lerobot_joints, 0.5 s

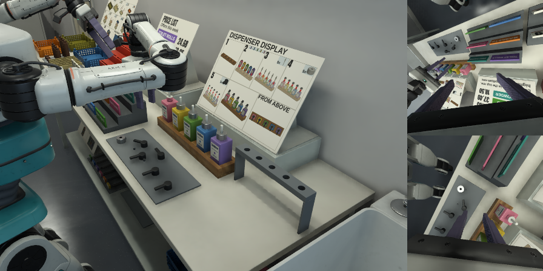R joints 88 24 -80 91 -92 100 -29, 476 -85 972, 0 0 -100, 100 10 0, 46. L joints 92 55 -74 91 -67 74 -164, 540 174 1090, 21 -60 -77, 41 77 -48, 128. Torso joints 364. Base. Camera -177 -895 1445, 66 55 -51, 64 -77 0
{"right_j1.pos": 87.8, "right_j2.pos": 24.0, "right_j3.pos": -79.5, "right_j4.pos": 91.3, "right_j5.pos": -92.0, "right_j6.pos": 99.6, "right_j7.pos": -28.6, "right_grip.pos": 36, "left_j1.pos": 91.6, "left_j2.pos": 54.7, "left_j3.pos": -73.8, "left_j4.pos": 91.3, "left_j5.pos": -67.3, "left_j6.pos": 74.3, "left_j7.pos": -163.6, "left_grip.pos": 100, "t1.pos": 364.1, "forward.pos": 0.0, "left.pos": 0.0, "turn_left.pos": 0.0}

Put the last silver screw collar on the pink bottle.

{"right_j1.pos": 84.2, "right_j2.pos": 21.4, "right_j3.pos": -82.2, "right_j4.pos": 99.6, "right_j5.pos": -94.4, "right_j6.pos": 96.4, "right_j7.pos": -39.2, "right_grip.pos": 36, "left_j1.pos": 91.7, "left_j2.pos": 54.8, "left_j3.pos": -73.8, "left_j4.pos": 91.4, "left_j5.pos": -67.4, "left_j6.pos": 74.3, "left_j7.pos": -163.5, "left_grip.pos": 100, "t1.pos": 364.2, "forward.pos": -0.1, "left.pos": 0.1, "turn_left.pos": 0.0}
